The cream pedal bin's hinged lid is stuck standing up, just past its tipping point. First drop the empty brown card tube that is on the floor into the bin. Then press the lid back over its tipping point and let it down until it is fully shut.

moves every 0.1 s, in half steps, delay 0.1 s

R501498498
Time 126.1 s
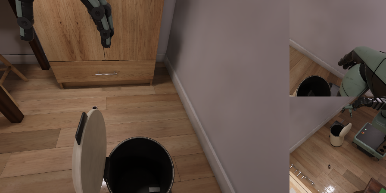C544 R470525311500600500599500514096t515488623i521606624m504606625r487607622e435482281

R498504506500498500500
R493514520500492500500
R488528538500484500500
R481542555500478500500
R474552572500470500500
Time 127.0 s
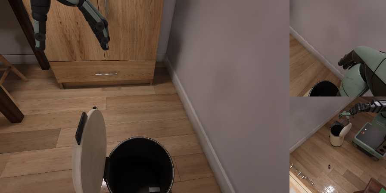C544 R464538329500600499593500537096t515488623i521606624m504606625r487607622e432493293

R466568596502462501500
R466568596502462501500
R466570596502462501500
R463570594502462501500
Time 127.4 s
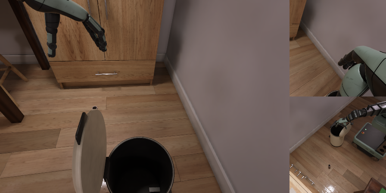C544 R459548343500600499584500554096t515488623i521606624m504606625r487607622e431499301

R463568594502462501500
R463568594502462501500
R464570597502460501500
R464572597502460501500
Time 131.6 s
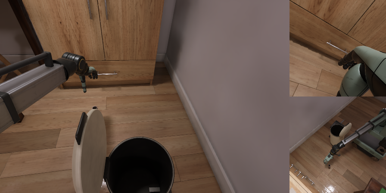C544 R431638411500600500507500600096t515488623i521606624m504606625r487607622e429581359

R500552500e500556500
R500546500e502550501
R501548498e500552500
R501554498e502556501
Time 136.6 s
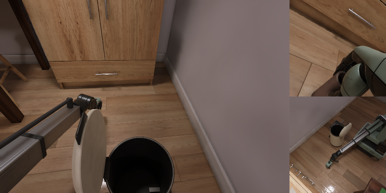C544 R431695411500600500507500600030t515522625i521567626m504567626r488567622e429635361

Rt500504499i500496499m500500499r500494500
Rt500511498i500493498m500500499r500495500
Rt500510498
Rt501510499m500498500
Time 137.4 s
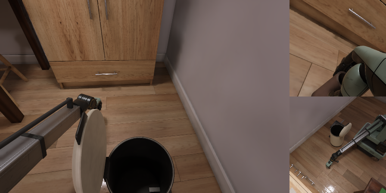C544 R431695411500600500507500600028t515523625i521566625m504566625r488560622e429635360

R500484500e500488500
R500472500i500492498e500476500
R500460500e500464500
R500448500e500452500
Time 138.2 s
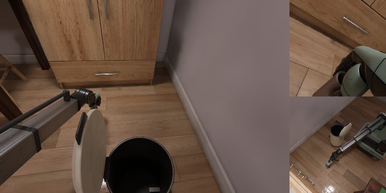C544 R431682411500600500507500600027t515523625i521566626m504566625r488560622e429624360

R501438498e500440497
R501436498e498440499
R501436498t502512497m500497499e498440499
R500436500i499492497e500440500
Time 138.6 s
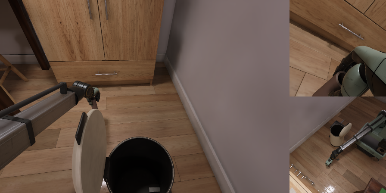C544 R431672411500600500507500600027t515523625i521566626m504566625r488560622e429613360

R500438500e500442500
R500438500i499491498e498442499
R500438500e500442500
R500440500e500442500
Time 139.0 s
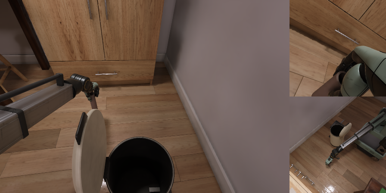C544 R431660411500600500507500600027t516524624i521566626m504566625r488560622e429600360

R500438500e500442500
R500438500e498442499
R500436500e498440499
R501438498e498442499
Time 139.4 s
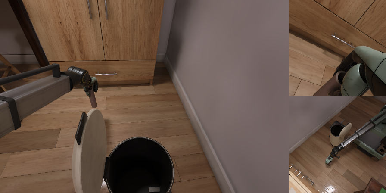C544 R431652411500600500507500600027t516524624i521566626m504566625r488560622e429593360

R501436498e500440497
R501438498e500440497
R500438500e500442500
R500442500e500444500
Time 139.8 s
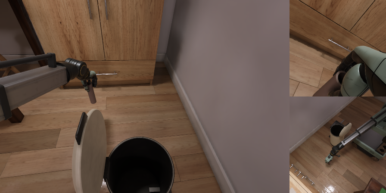C544 R431642411500600500507500600027t516524624i521566626m504566625r488560622e429583360

R500446500e500450500
R501456498t500511498i500491497e500458500
R503466500
hold
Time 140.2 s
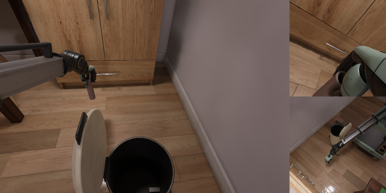C544 R431634411500600500507500600027t515523624i521566626m504566625r488560622e429574360

hold
R500494500
hold
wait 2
R508482496
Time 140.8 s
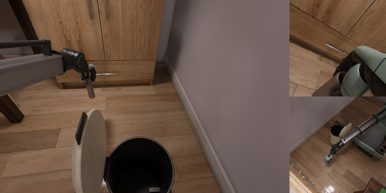C544 R431632411500600500507500600027t515523624i521565626m504566625r488560622e429572361

R516464492
R528438485
R537418479
R547400472500498500500
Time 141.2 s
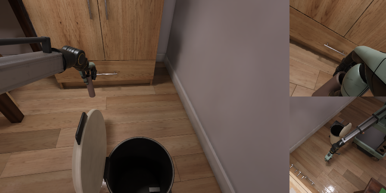C544 R433628411500600500507500600027t515523624i521565626m504566625r488560622e431568359

R553388466
R560382459
R564380455500498500500t502512498
R565386450
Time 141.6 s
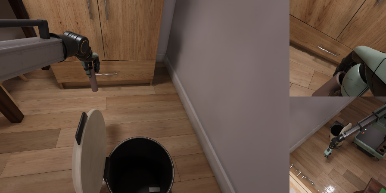C544 R441611406500600500506500600027t515523624i521565626m504566625r488560622e438553354

R564394445500498500500
R565402438500498500500
R569406434
R574412427500498500500
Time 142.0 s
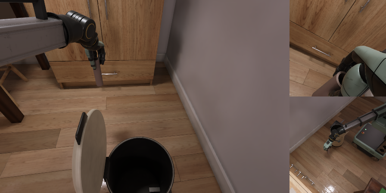C544 R452593397500600500505500600027t515523625i521565626m504566625r488560622e447538345

R576418424500498500500
R580430417
R582442411500498500500
R586452406500496500500
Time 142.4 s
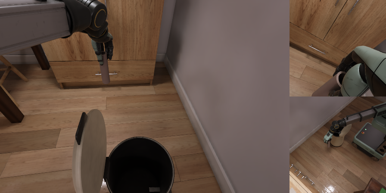C544 R464580385500600500504500600027t515523625i521565626m504566625r488560622e458526334

R586458402
R589464401500496500500
R588466400
R586470399500496500500
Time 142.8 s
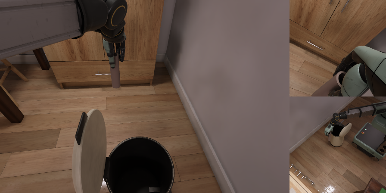C544 R478573369500600501502499600027t515523625i521565626m504566625r488560622e470520319

R583474397
R576478392498496499500
R570482388
R563486380498496499500
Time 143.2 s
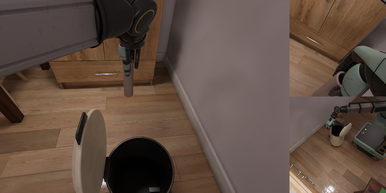C544 R492568352500600501500499600027t515523625i521565626m504566625r488560622e481516304

R557490378
R547502374499496502500
R540516374
R533534374499496502500
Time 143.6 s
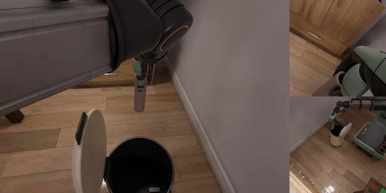C544 R503567330500600501497499600027t515523625i521565626m504566625r488560622e490516282

R529546379
R525564385498496499500
R521578397
R515598423498496499500
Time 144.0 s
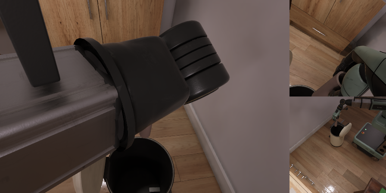C544 R507574312500600501496499600027t515523625i521565626m504566625r488560622e493521269

R509614453
R505626476
R502630487
R501622491
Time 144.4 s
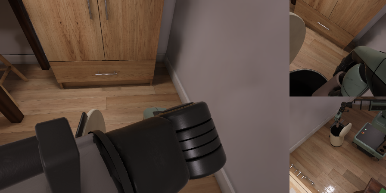C544 R509592302500600500494500600027t515523625i521565626m504566625r488560622e494535261

R502612494
R500590497
R501570498
R498542499
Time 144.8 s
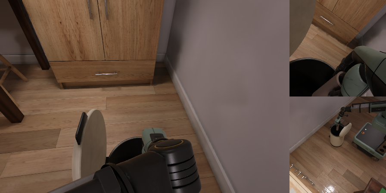C544 R509611301500600500494500600027t515523625i521565626m504566625r488560622e495552260

hold
hold
hold
Rt502509498i499493498m500498499
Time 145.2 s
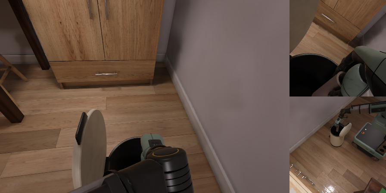C544 R509617301500600500494500600027t515523625i521565626m504566625r488560622e495556261

Rt501503500i500498500m500499500
Rt500499500i500501500m500501500
Rr500501500
Rt500499500i500501500m500501500r500502500
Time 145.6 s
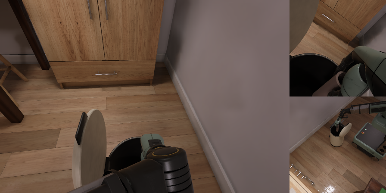C544 R509617301500600500494500600029t516522625i521566626m504566625r488560622e495556261

Ri500501500m500501500
Rt500497500i500503500m500503500r500504500
Rt500495500i500508500m500508500r500509500
Rt500492500i500510500m500510500r500510500
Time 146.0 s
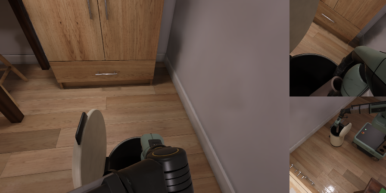C544 R509617301500600500494500600032t516521625i521568626m504568625r488562622e495556261

Rt500491500i500511500m500512500r500513500
Ri500509500m500509500r500512500
Rr500511500
Rt500499500
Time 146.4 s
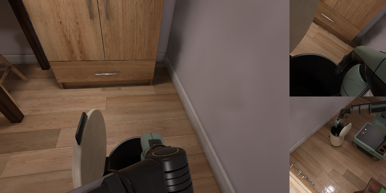C544 R509617301500600500494500600054t515511625i521581626m504581625r488577622e495556261

hold
hold
hold
R500482500500504500500t500504500i500497500m500496500r500496500
R500462500500508500500t500507500i500494500m500493500r500493500
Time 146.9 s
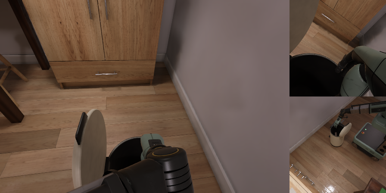C544 R509617301500600500494500600057t515510625i521583626m504583625r488583622e495556261

R499432502500512500500t500510500i500491500
R497410500500516500500t500504500i500495500m500495500r500495500
R496392502500522500500t500504500i500494500m500495500r500495500
R493382503500526500500t500501499i500497499m500499499
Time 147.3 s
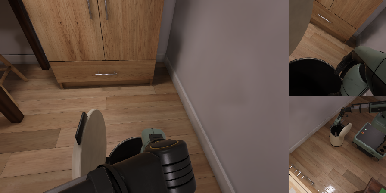C544 R509606301500600500501500600041t515519625i521575626m504575625r488576622e492545260

R490384503502532501500t500507499i500494499m500498500
R486392502502538501500t500502500i500499500m500499500
R484402501502542501500t500502500i500498500
R483410503500544500500t500499500i500502500
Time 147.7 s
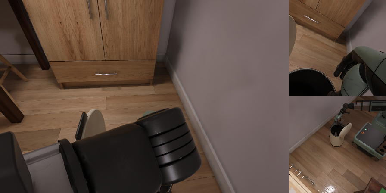C544 R507589302500600500517500599033t515523624i521570625m504573625r488572622e487533259

R480416503500544500500
R478420504501544498500
R475428504501544498500
R473434503501544498500
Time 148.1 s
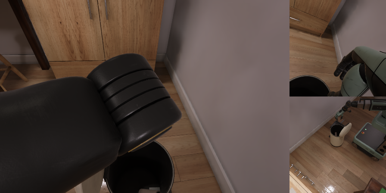C544 R504575302500600500541500591035t515522624i521572625m504573625r488572622e477521260

R470444504500544500500
R469450502500544500500
R467456501500544500500
R464460499500544500500
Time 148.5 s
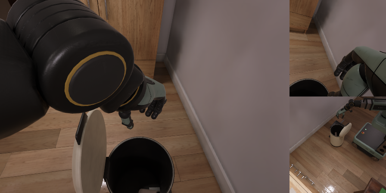C544 R499565303500600500563500578035t515522624i521572625m504572625r488572622e467513261

R460464498500542500500
R455466498500542500500
R455470498500544500500
R452474498500544500500
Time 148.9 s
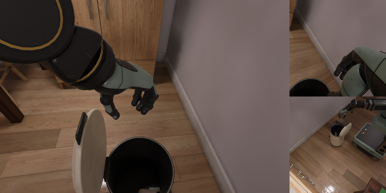C544 R493559303500600500580500560035t515522624i521572625m504572625r488572622e457508264

R450478499502544501500
R444484500502544501500
R441492497500544500500
R437502495500544500500
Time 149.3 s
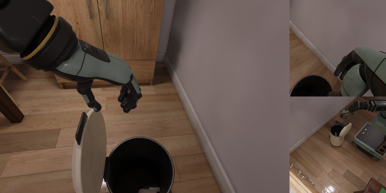C544 R484555303500600500592500538035t515522624i521572625m504572625r488572622e446505267

R437514492499540502500
R437524492499538502500
R446528494499530502500
R456526496500524500500
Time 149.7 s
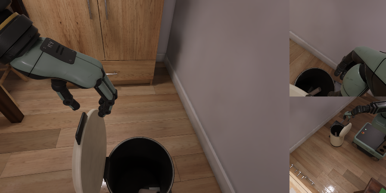C544 R474557302500600500599500515035t515522624i521572625m504572625r488572622e436507271

R473516496
hold
R498502499
hold
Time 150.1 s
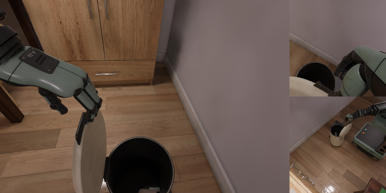C544 R468560301501600500600499505035t515522624i521572625m504572625r488572622e431509273

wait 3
R501500498
hold
hold
R501508498
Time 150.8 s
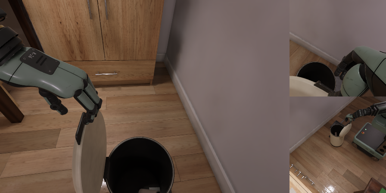C544 R468560301500600500600500505035t515522624i521572625m504572625r488572622e431509273

R501516498
R501528498
R502536501
R502542501
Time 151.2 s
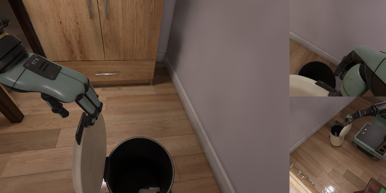C544 R468564301500600500600500505035t515522624i521572625m504572625r488572622e431512273

R502546501
R503546500
R503544500
R503538500499500502500
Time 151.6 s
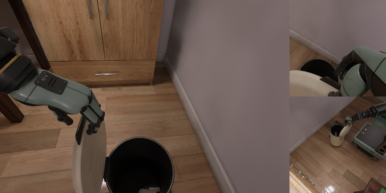C544 R468571302500600500600500505035t515522624i521572625m504572625r488572622e431517273

R503528500
R501516498
R501506498
hold
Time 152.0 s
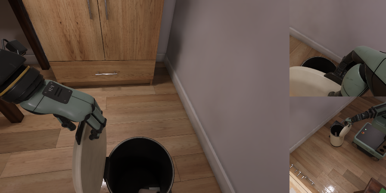C544 R468576302500600499600500505035t515522624i521572625m504572625r488572622e432521274

hold
R503498500
R507498500502500501500
R512498501500500503500
R514498500
R516498502499500504500
